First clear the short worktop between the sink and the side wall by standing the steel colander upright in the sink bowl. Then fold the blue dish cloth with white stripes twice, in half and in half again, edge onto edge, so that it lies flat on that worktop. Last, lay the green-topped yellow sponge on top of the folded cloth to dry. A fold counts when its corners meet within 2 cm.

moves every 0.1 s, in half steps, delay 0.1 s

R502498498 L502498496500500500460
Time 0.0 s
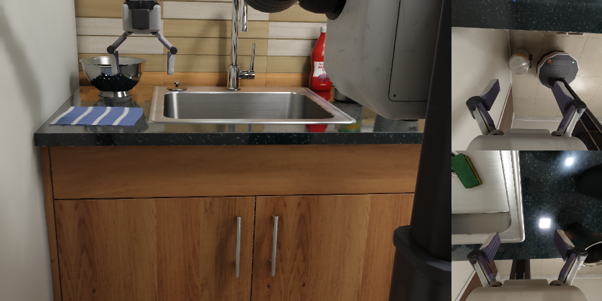C517 R588550581500600500599500510096e605452518 L459536500500600500600500510096e431449433

L499498512502504502460
L493500536505510508460
L487500565511516515468
L483498589515522517500
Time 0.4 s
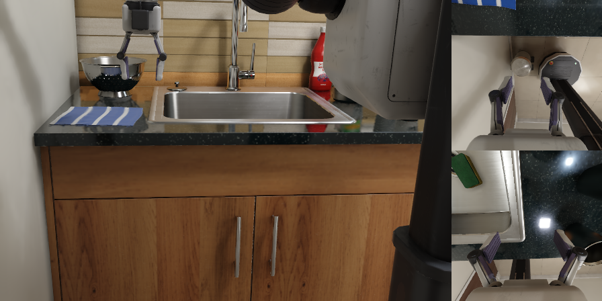C517 R587550581500600500599500510096e605452518 L458536507495600503600505504051e438439443

L480498601517526519500
L478500603517528519500
L478500601518528520500
L478498603518528520500
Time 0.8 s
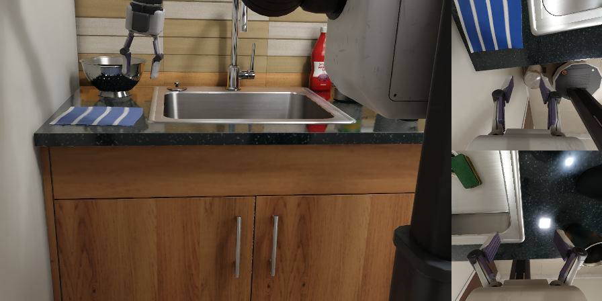C517 R588550581500600500599500510096e605451518 L453537528484598515597518486051e452429462

L478498603518528520500
L480498605518528522500
L480498603518528522500
L480498603518528522500
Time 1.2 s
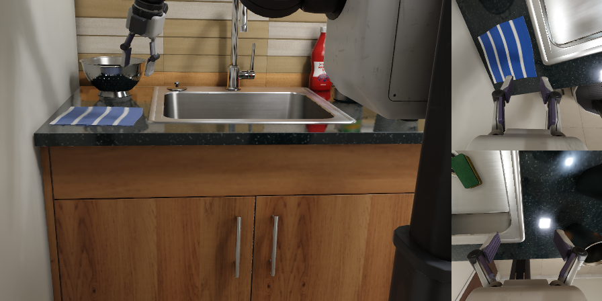C517 R588550581500600500599500510096e605451518 L449538549475592529590534471051e463430477

L480498603518528520500
L480498603518526520500
L478498605518526522500
L480498605518528522500
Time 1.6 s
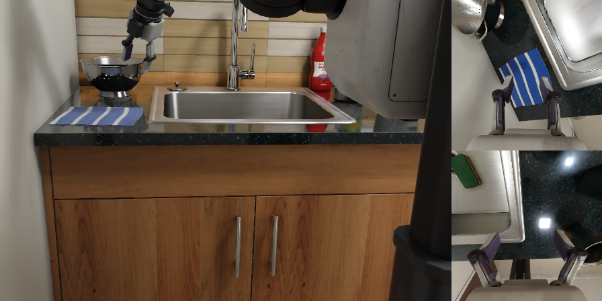C517 R587550581500600500599500510096e605451518 L444538570469585544578549460051e469437489

L480496605518528522500
L480496603518528522500
L480496603518528522500
L480496603518528522500
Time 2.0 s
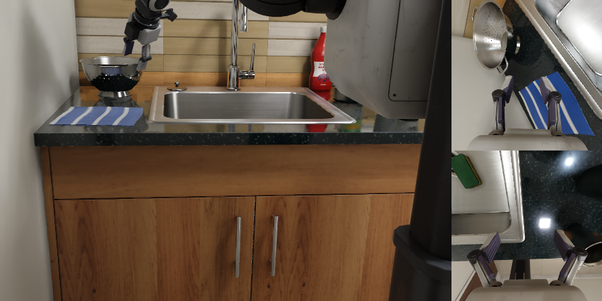C517 R588550581500600500599500510096e605451518 L440539591468575558561563452051e473448499

L481496591517524517500
L486496571513518513500
L491494543509512509500
L497494518
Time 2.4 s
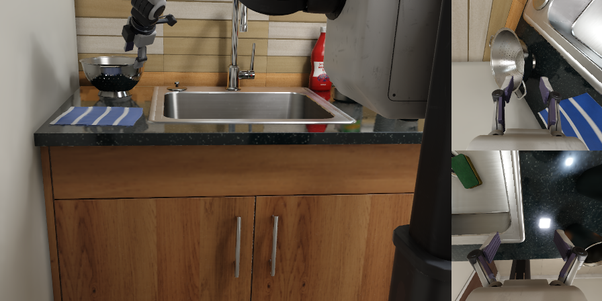C517 R587550581500600500599500510096e605451517 L437539606470567568549572450051e475458505

hold
L504496494502500502500
hold
hold
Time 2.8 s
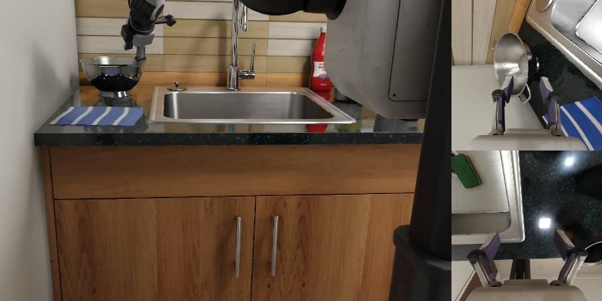C517 R588550581500600500599500510096e605451517 L436539608470566569547573450051e476461506

hold
hold
L502500494
L496514506
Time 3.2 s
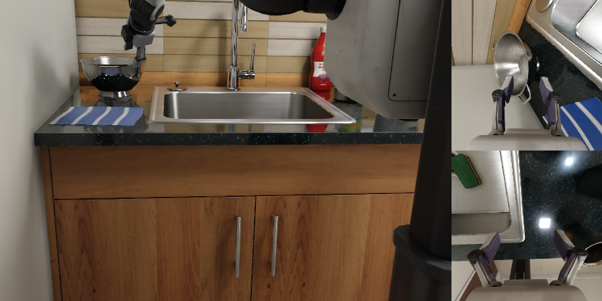C517 R588550581500600500599500510096e605451518 L436539608470566569547573451051e475461506

L489528517
L486536525
L488534527
L492528527
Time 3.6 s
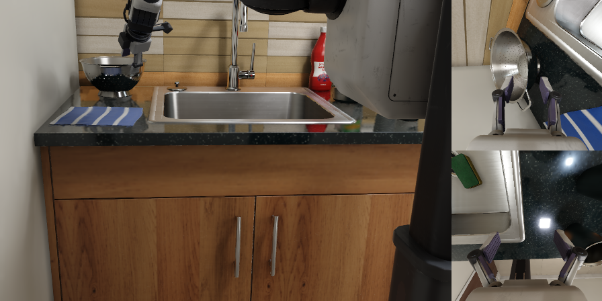C517 R587550581500600500599500510096e605451518 L433546613470566569547573451051e476474510

L494522524
L497514514
hold
hold
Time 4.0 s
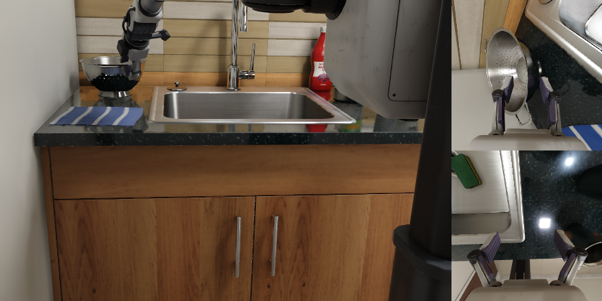C517 R588550581500600500599500510096e605451517 L431550618470566569547573451051e477485511

hold
hold
hold
L504496494500500500460
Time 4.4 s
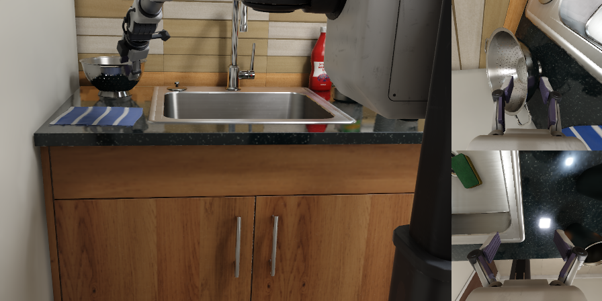C517 R588550581500600500599500510096e605451517 L431550618470566569547573451051e477485511

L504496494500500500460
L504496494500500500460
L505496492500500500474
hold
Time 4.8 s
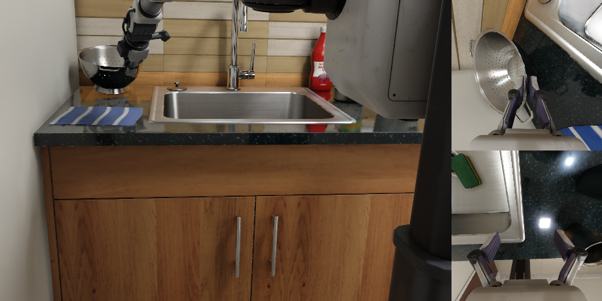C517 R588550581500600500599500510096e605451518 L431550618470566569548573450006e477486511

L505496492
hold
hold
hold
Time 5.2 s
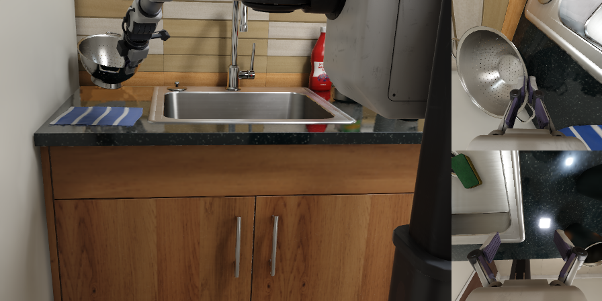C517 R588550581500600500599500510096e605451517 L431550618470567568548572450005e477486511

hold
L505478492
L505464492
L502454494
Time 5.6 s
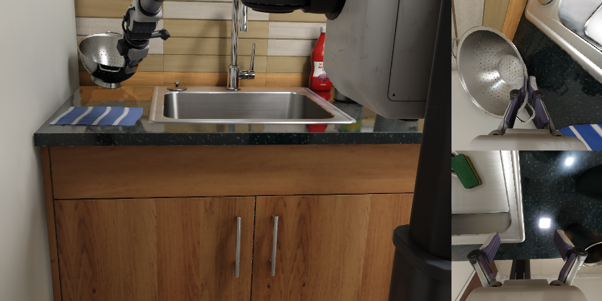C517 R587550582500600500599500510096e605451517 L431547618470566569548573450005e477482511

L505462492502500502500
L504472494
hold
hold
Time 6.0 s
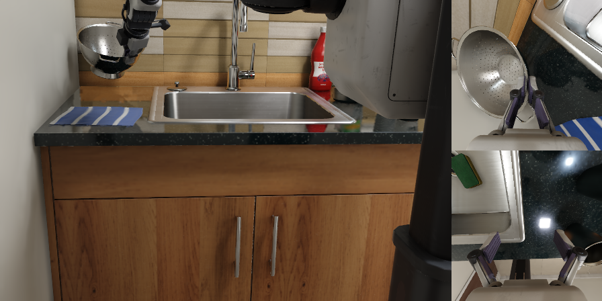C517 R588550581500600500599500510096e605451517 L431542617470566569547573450005e477478510

hold
hold
hold
L505492492
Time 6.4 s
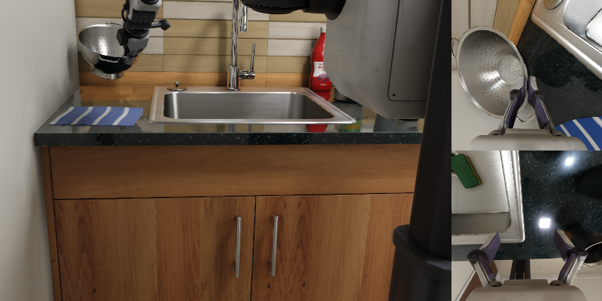C517 R588550581500600500599500510096e605451517 L431542617470566569547573450005e477478510

L507490491
L507492491
hold
hold
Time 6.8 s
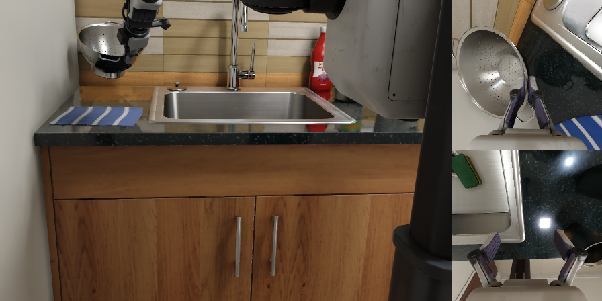C517 R588550581500600500599500510096e605451517 L432542617470566569547573450005e477476510

L508494495502502502500
L529494484498506500500
L558494473492512497500
L587494461486520495500
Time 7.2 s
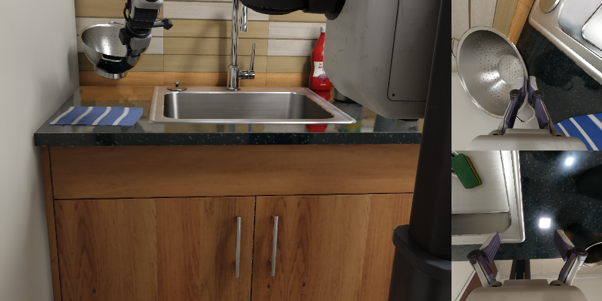C517 R587550582500600500599500510096e605451517 L437542615474568568546571447005e477470509

L608492452482524495500
L616494449481526492500
L618494449479528492500
L618496451479528492500
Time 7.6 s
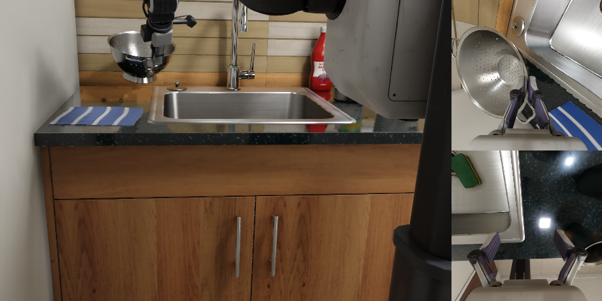C517 R588550581500600500599500510096e605451518 L456541606486576563540563433005e481458507

L618496451479528492500
L614500449479528490500
L612506451479528490500
L602526456481526492500
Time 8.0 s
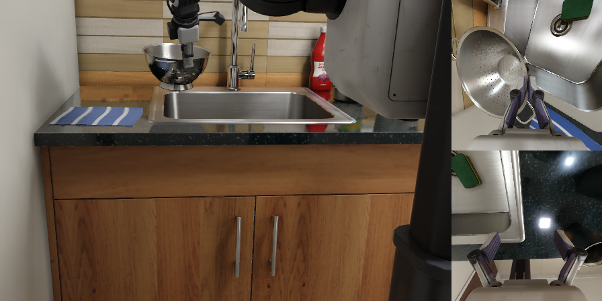C517 R588550581500600500599500510096e605451518 L481542596504587550527547416005e490446506

L583548465485522493500
L560572475492514495500
L539592483498506498500
L519602489
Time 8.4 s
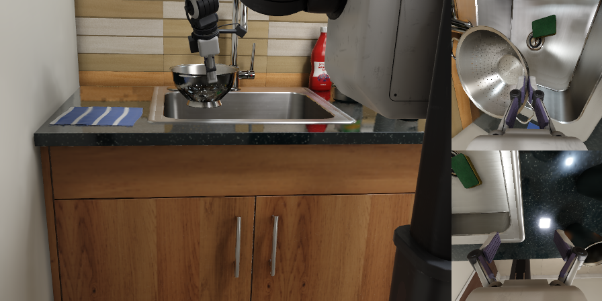C517 R588550581500600500599500510096e605451518 L493553591512590542519540410005e495449509

L508604495
L502604496
L502604496
L500592496
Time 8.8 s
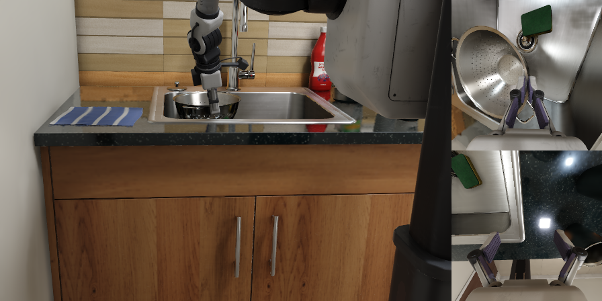C517 R588550581500600500599500510096e605451517 L495577590512590542519539410005e497468516

L502574496
L502554496
L502536496
L502516496
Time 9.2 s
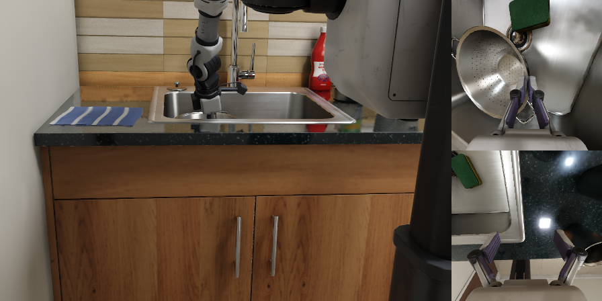C517 R588550581500600500599500510096e605451517 L495590590512590542519539410005e497479517

hold
L502498496
hold
hold
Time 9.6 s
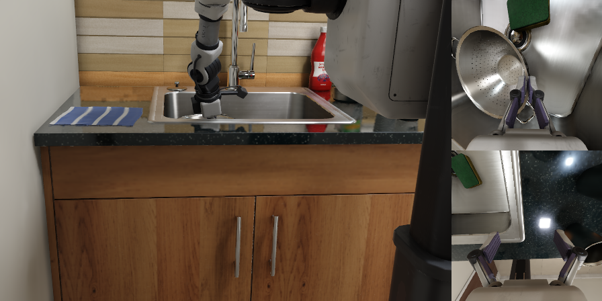C517 R588550581500600500599500510096e605451517 L495591590512590542519540410005e497480517

L500500496500500498532
hold
hold
L502498496500500500500
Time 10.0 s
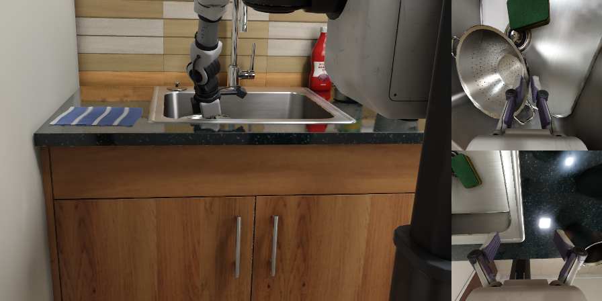C517 R588550581500600500599500510096e605451518 L495591590512590542519539410038e497480517

hold
hold
hold
hold
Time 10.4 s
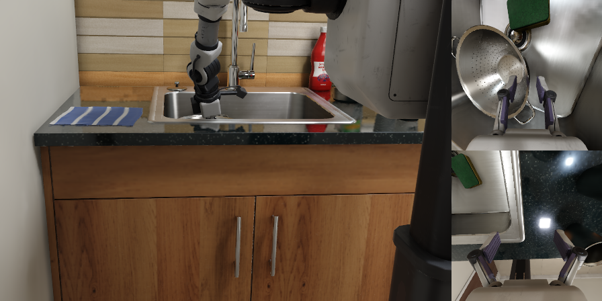C517 R588550581500600500599500510096e605451518 L495591590512590542519539410038e497480517

L502498496
L502494494
L499472484
L496450474
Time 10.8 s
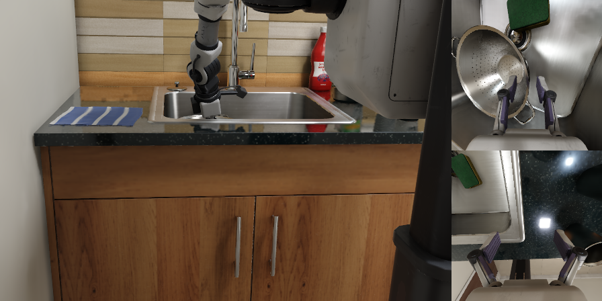C517 R588550581500600500599500510096e605451518 L495590589512590542519539410038e497478517

L490436469500498500500
L486438471500494498500
L482448478498482496500
L479464486496470494500
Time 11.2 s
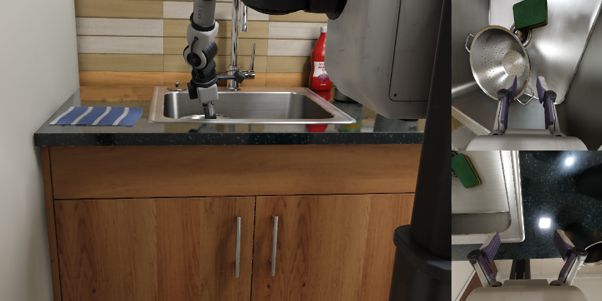C517 R588550581500600500599500510096e605451518 L492579585512590543522539411038e494467515

L475472492496464494500
L474474494496462494500
L472472494496462494500
L472472494496462494500
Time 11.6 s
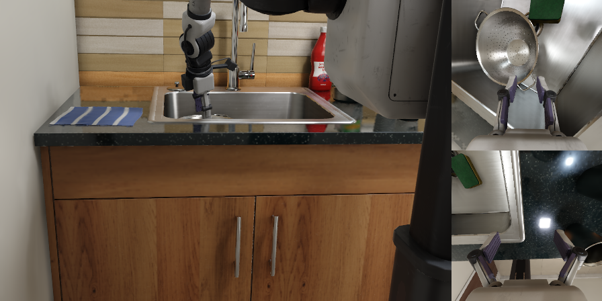C517 R588550581500600500599500510096e605451518 L486572584504590542549535420038e492460512

L472472494495462492500
L470474496495460492500
L470472498496460494500
L472474498496460494500
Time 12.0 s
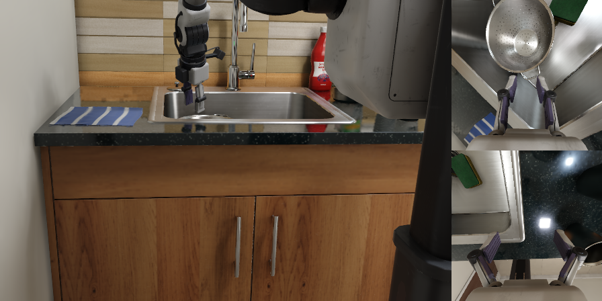C517 R588550581500600500599500510096e605451518 L479567584498592540570530435038e490457510

L472472496496462494500
L470474496496462494500
L470476496496460494500
L470478498496460494500
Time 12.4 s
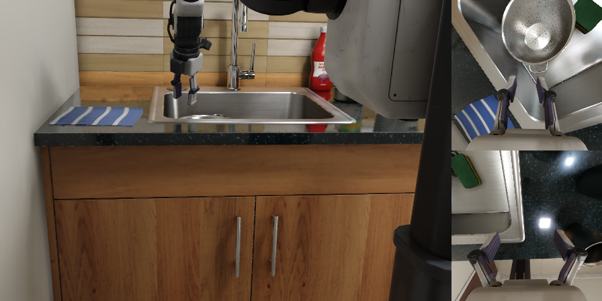C517 R588550581500600500599500510096e605451518 L473562584493593537586524456038e488454509

L470480498496462494500
L470482498496462494500
L470484496496460494500
L472486496496462494500
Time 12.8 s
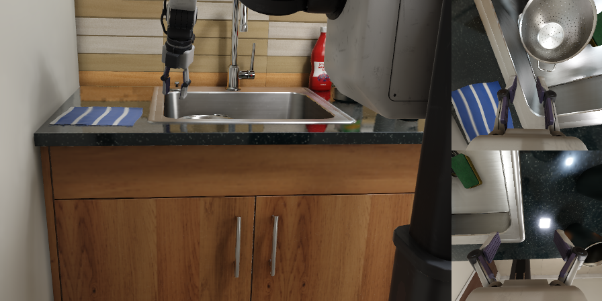C517 R588550581500600500599500510096e605451518 L466559584488594532596519481038e486454508

L474490496496462494500
L476490496497462492500
L476492496497462492500
L474492496496462494500
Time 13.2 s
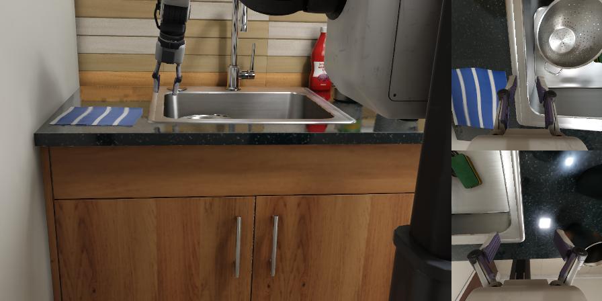C517 R588550581500600500599500510096e605451518 L461557583486596526599513507038e484456508

L474494496494462494500
L474494496496462494500
L474496496496462494500
L472496494496462494500
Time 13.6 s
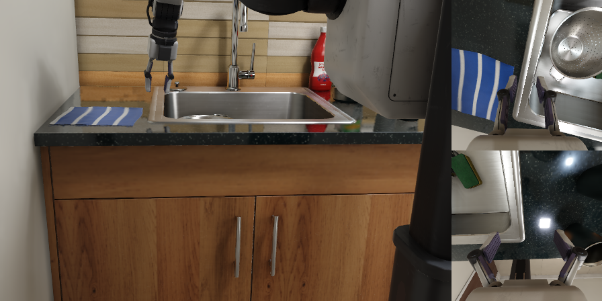C517 R588550581500600500599500510096e605451518 L455557583484597519594509533038e482460509

L472496496496462494500
L472496496496462494500
L472496496496462494500
L472496496496462494500
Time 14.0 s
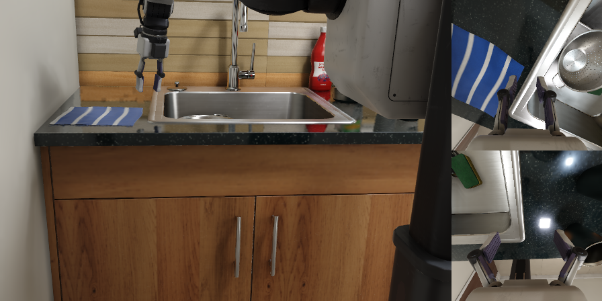C517 R588550581500600500599500510096e605451518 L449557583485598512582505556038e480465509

L474496494496462494500
L478496494498466494500
L486496495498478496500
L496498496
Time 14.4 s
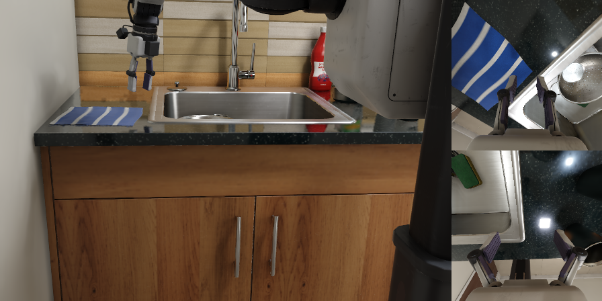C517 R587550581500600500599500510096e605451518 L444556583488599507568503574038e478472510

hold
hold
hold
hold
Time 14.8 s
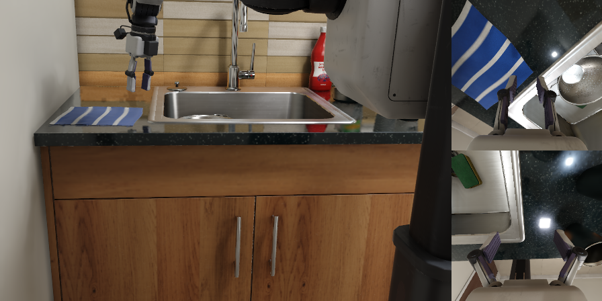C517 R588550581500600500599500510096e605451518 L444556583488599506567504574038e478473510

hold
L500498496
hold
hold
